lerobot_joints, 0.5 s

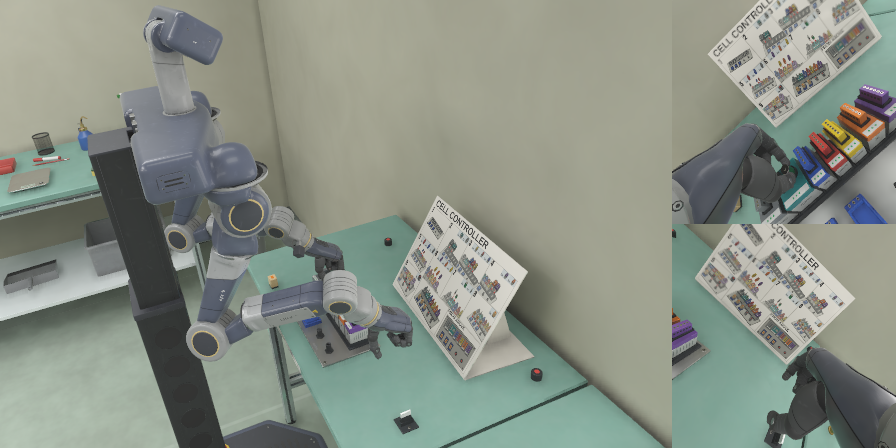R joints -1 -17 37 122 32 -78 -36, 328 -319 142, 0 0 -100, 100 8 0, 31, tips 15 15 124, 15 79 125, 6 43 74, -10 41 66, -21 39 60. L joints -36 -18 -4 114 -22 -64 35, 334 54 91, 3 -1 -100, -99 15 -3, 2, tips 15 -35 124, 16 -58 125, 7 -45 62, -10 -43 56, -22 -42 51. Torso joints 680. Base. Camera -68 -1171 986, 29 82 -49, 92 -38 -9
{"right_j1.pos": -0.6, "right_j2.pos": -17.1, "right_j3.pos": 37.0, "right_j4.pos": 121.9, "right_j5.pos": 32.5, "right_j6.pos": -77.6, "right_j7.pos": -35.5, "right_grip.pos": 33, "right_thumb_x.pos": 15.0, "right_thumb_y.pos": 14.7, "right_thumb_z.pos": 124.0, "right_index_x.pos": 14.8, "right_index_y.pos": 79.0, "right_index_z.pos": 125.5, "right_middle_x.pos": 6.4, "right_middle_y.pos": 43.2, "right_middle_z.pos": 73.8, "right_ring_x.pos": -10.0, "right_ring_y.pos": 40.6, "right_ring_z.pos": 66.3, "right_little_x.pos": -21.5, "right_little_y.pos": 39.3, "right_little_z.pos": 59.6, "left_j1.pos": -36.3, "left_j2.pos": -18.0, "left_j3.pos": -3.6, "left_j4.pos": 114.4, "left_j5.pos": -21.9, "left_j6.pos": -63.5, "left_j7.pos": 34.8, "left_grip.pos": 2, "left_thumb_x.pos": 15.2, "left_thumb_y.pos": -34.6, "left_thumb_z.pos": 124.0, "left_index_x.pos": 16.3, "left_index_y.pos": -58.1, "left_index_z.pos": 124.7, "left_middle_x.pos": 6.7, "left_middle_y.pos": -45.0, "left_middle_z.pos": 62.5, "left_ring_x.pos": -10.1, "left_ring_y.pos": -43.2, "left_ring_z.pos": 55.7, "left_little_x.pos": -22.1, "left_little_y.pos": -42.4, "left_little_z.pos": 50.7, "t1.pos": 680.4, "forward.pos": 0.0, "left.pos": 0.0, "turn_left.pos": 0.0}

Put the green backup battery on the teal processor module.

{"right_j1.pos": 0.6, "right_j2.pos": -15.3, "right_j3.pos": 40.7, "right_j4.pos": 119.3, "right_j5.pos": 34.4, "right_j6.pos": -78.9, "right_j7.pos": -40.0, "right_grip.pos": 26, "right_thumb_x.pos": 15.0, "right_thumb_y.pos": 19.7, "right_thumb_z.pos": 124.0, "right_index_x.pos": 14.8, "right_index_y.pos": 74.0, "right_index_z.pos": 125.5, "right_middle_x.pos": 6.4, "right_middle_y.pos": 43.2, "right_middle_z.pos": 73.5, "right_ring_x.pos": -10.0, "right_ring_y.pos": 40.6, "right_ring_z.pos": 65.8, "right_little_x.pos": -21.2, "right_little_y.pos": 39.3, "right_little_z.pos": 59.7, "left_j1.pos": -36.4, "left_j2.pos": -17.8, "left_j3.pos": -3.8, "left_j4.pos": 114.4, "left_j5.pos": -22.0, "left_j6.pos": -64.2, "left_j7.pos": 34.7, "left_grip.pos": 0, "left_thumb_x.pos": 15.9, "left_thumb_y.pos": -37.5, "left_thumb_z.pos": 122.5, "left_index_x.pos": 16.8, "left_index_y.pos": -55.1, "left_index_z.pos": 123.6, "left_middle_x.pos": 6.6, "left_middle_y.pos": -45.2, "left_middle_z.pos": 63.1, "left_ring_x.pos": -10.4, "left_ring_y.pos": -42.6, "left_ring_z.pos": 56.0, "left_little_x.pos": -21.6, "left_little_y.pos": -41.9, "left_little_z.pos": 51.0, "t1.pos": 680.0, "forward.pos": 0.1, "left.pos": 0.0, "turn_left.pos": 0.0}
